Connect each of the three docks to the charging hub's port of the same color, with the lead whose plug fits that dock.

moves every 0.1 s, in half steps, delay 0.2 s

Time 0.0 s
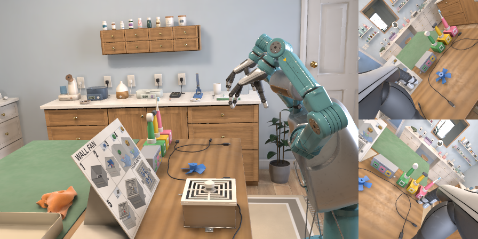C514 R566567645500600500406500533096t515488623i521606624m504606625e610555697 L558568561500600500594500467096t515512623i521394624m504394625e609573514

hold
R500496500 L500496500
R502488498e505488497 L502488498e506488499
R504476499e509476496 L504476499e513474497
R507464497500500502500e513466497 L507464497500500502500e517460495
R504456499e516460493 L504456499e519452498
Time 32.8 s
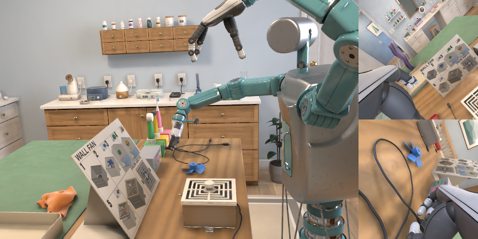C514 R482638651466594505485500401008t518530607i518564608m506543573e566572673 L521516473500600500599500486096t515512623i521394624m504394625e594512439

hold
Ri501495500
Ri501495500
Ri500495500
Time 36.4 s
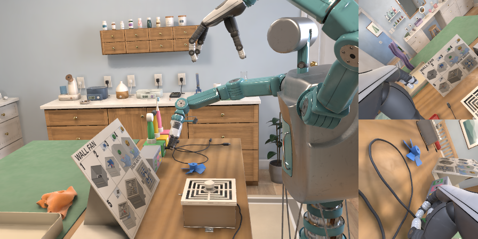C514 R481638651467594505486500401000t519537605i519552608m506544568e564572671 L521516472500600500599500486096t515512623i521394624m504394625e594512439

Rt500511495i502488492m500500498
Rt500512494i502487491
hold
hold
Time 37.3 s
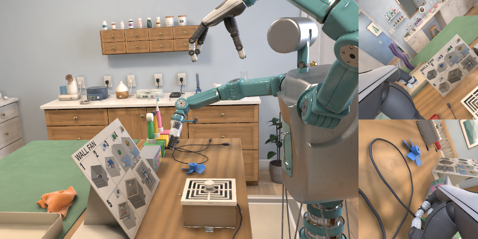C514 R481638652466594505485500401000t519538605i519552608m507544565e565572672 L521516472500600500599500486096t515512623i521394624m504394625e594512439

R509498498t502516491i504483488m500501499
hold
R506500498t502517489i504482486m500500498
hold
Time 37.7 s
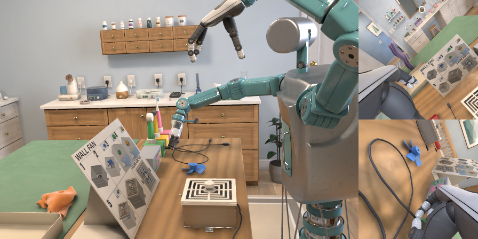C514 R482638651466594505485500401000t518538606i519552609m507545564e566572673 L521516473500600500599500486096t515512623i521394624m504394625e594512439

hold
R502498499500500500500
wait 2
R503500500
R500500500
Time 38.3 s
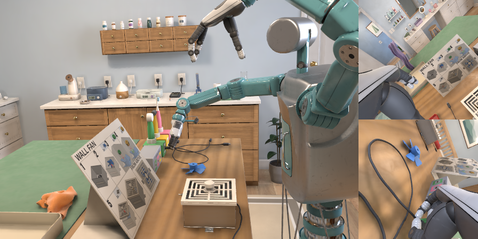C514 R482638651466594505484500401000t518538606i519552609m507544563e566572673 L521516473500600500599500486096t515512623i521394624m504394625e594512439

hold
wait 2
Ri504483486m500501500
Rt501511493i502489491m500500503
Rt500501498i500501497m500499506
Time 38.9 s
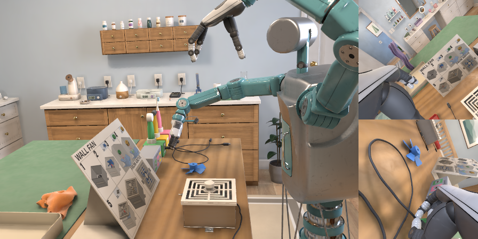C514 R482638651466594505484500401000t518538606i519552609m507545563e566572673 L521516473500600500599500486096t515512623i521394624m504394625e594512439

Rt500495501i499509499m500497509
Rt499494501i498509499m500499508
Rt499493501i499508500
Rt499497500i499503500
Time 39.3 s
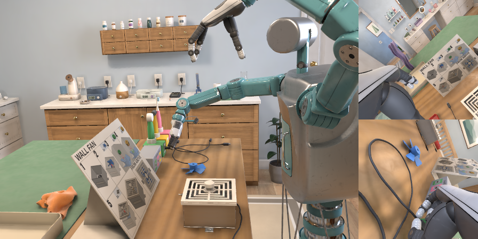C514 R481638651466594505485500401001t518535606i518559608m507542572e566572673 L521516473500600500599500486096t515512623i521394624m504394625e594512439

hold
R504496499t500501500i500499500
R513480498
R526464498t500496500i499503500
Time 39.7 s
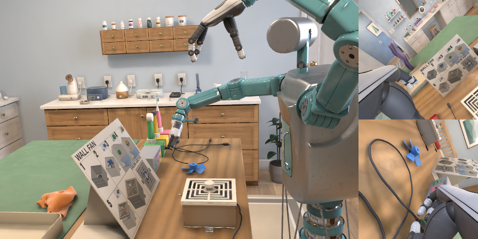C514 R482638651466594505485500401006t517532606i518562608m507543574e566572673 L521516473500600500599500486096t515512623i521394624m504394625e594512439

R541456502500506500500t499491500i499509500
R550458508499514498500i499508500
R551468512499526498500
R548478514500538500500t500498500
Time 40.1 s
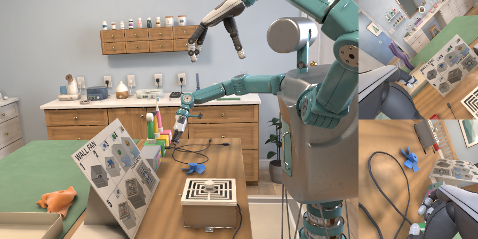C514 R489630652466594507480500402017t517525606i517569608m507543574e576567680 L521516473500600500599500486096t515512623i521394624m504394625e594512439

R545488514500550500500e568470532
R543490511500556500500e557470523
R539492509499558498500
R536494508499560498500
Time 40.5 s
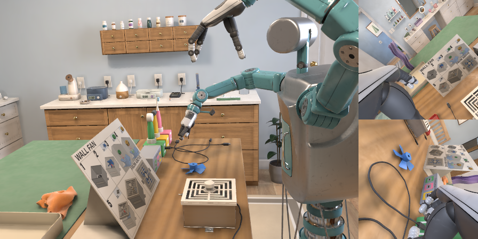C514 R499626655470594518449501414019t517523606i517571608m507543574e589561687 L521516473500600500599500486096t515512623i521394624m504394625e594512439

R536498508499562498500
R535498511500562500500
R535498514498562501500
R532498516498560501500
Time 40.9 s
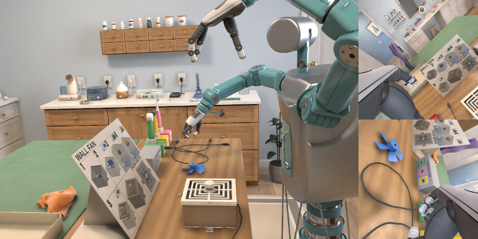C514 R507625657481594528418501443019t517523606i517571608m507543574e597560689 L521516473500600500599500486096t515512623i521394624m504394625e594511439

R532498516500560500500
R532498516500562500500
R532498516500562500500
R533500515500560500500
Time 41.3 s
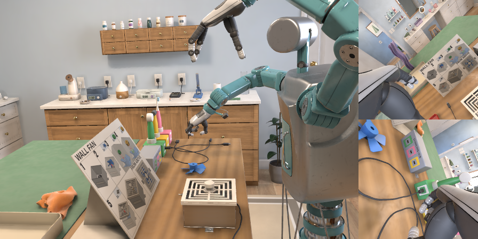C514 R515625661494594533402500482019t517523606i517571608m507543574e599561690 L521516473500600500599500486096t515512623i521394624m504394625e594511439

R533500515502560499500e476496495
R533500515502560499500e474494495
R533500515502560499500e470494492
R535500514500562500500
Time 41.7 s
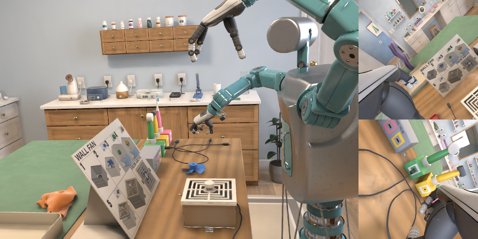C514 R522625664508594533403500525019t517523606i517571608m507543574e596561689 L521516473500600500599500486096t515512623i521394624m504394625e594512439

R533500515500562500500
R535502517500560497500
R533502518500560497500
R533502518500560500500
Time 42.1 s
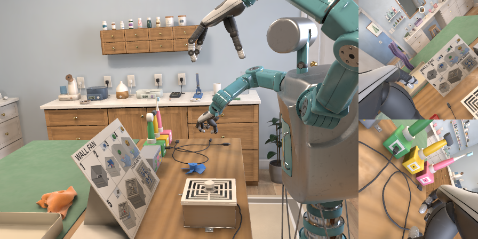C514 R530625667522594526423500564019t517523606i517571608m507543574e590561687 L521516473500600500599500486096t515512623i521394624m504394625e594512439

R535504517500560500500
R536506518502560499500e486500495
R536508518502560499500e490498497
R536508518500558500500
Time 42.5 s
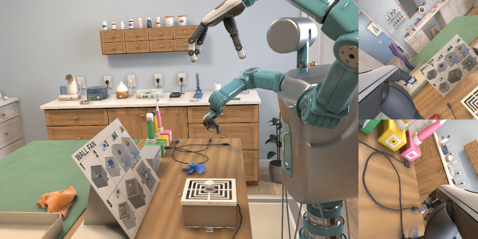C514 R538626670531594515457500590019t517523606i517571608m507543574e588562686 L521516473500600500599500486096t515512623i521394624m504394625e594512439

R537512517499556498500
R540516518499550498500
R539520519502540499500
R536524518502530499500
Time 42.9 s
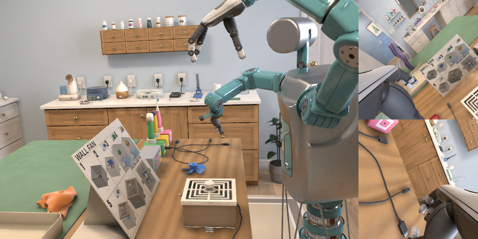C514 R545628673534594501495501600019t517523606i517571608m507543574e588563686 L521516473500600500599500486096t515512623i521394624m504394625e594512439

R528532514500520500500
R523536511500510500500
R515532507500504500500
R508522504
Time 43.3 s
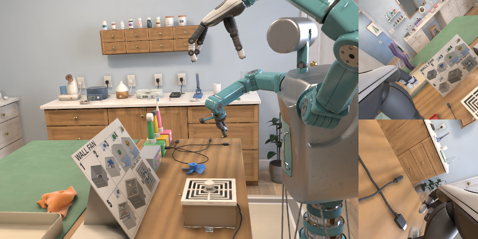C514 R552634676534594496511500599019t517523606i517571608m507543574e591565687 L521516473500600500599500486096t515512623i521394624m504394625e594512439

R504512502
hold
hold
hold
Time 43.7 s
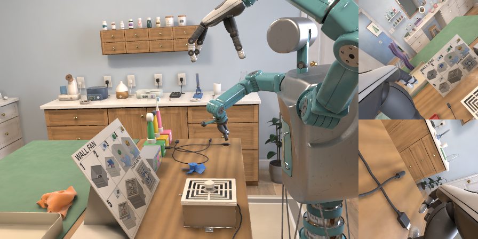C514 R553637676534594496512500599019t517523606i517571608m507543574e592566688 L521516473500600500599500486096t515512623i521394624m504394625e594512439

R497502500
R496506501
R496510501
R496510501
R496510501
R496510501
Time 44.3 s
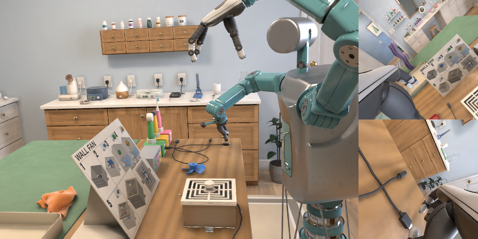C514 R552639676534594496512500599019t517523606i517571608m507543574e591567687 L521516473500600500599500486096t515512623i521394624m504394625e594512439

R496512501
R495512504
R497512502
R497510500
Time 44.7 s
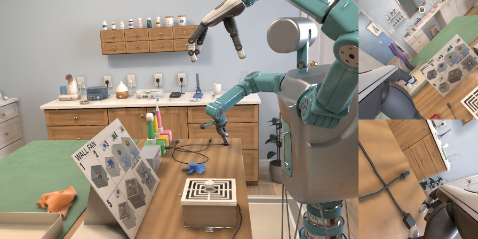C514 R551641677534594496512500599019t517523606i517571608m507543574e590568687 L521516473500600500599500486096t515512623i521394624m504394625e594512439

R497510500
R498510501
R500510500
R500508500
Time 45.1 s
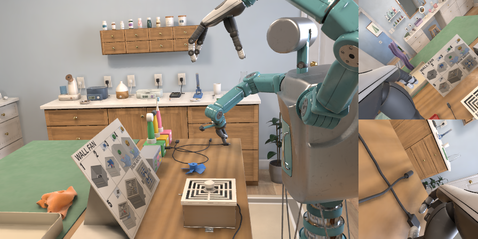C514 R551643677534594496512500599019t517523606i517571608m507543574e589569686 L521516473500600500599500486096t515512623i521394624m504394625e594512439

R500506500
R500504500
R500504500
R500504500
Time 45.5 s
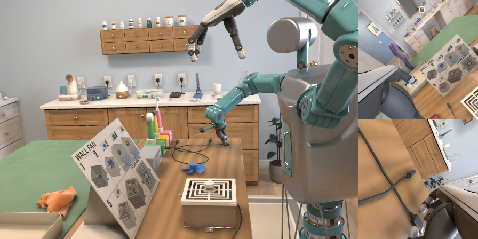C514 R551645677534594496512500599019t517523606i517571608m507543574e589569686 L521516473500600500599500486096t515512623i521394624m504394625e594512439

R500504500
R498504501
R498506501
R500500500
